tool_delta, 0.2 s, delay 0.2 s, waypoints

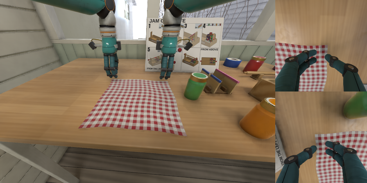R 117 173 386, 0 100 0, -8 0 -100, 22, tips 0 -20 146, 12 19 147, -12 19 147. L -109 175 403, 0 100 0, 9 0 100, 21, tips 0 19 145, 12 -20 147, -12 -19 146. Base. Head 5 35. Camera 221, 0 57 82, 100 0 0

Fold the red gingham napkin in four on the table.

R499503520499500500499t500499499i500500499m500500499 L497499519500500501502t500502501i500501500m500500500 B500500500
